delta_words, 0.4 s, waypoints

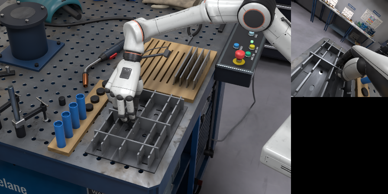R -48 1076 1210, 4 100 -6, -38 -4 -93, 0, tips 21 57 176, 33 77 178, 10 77 178, -14 61 80, -31 59 72. Base. Camera 1129, 0 63 77, 100 0 0

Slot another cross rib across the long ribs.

R down 5 tipaway 0t501500500i500499500m500499500r500500500l501500501 B500500500
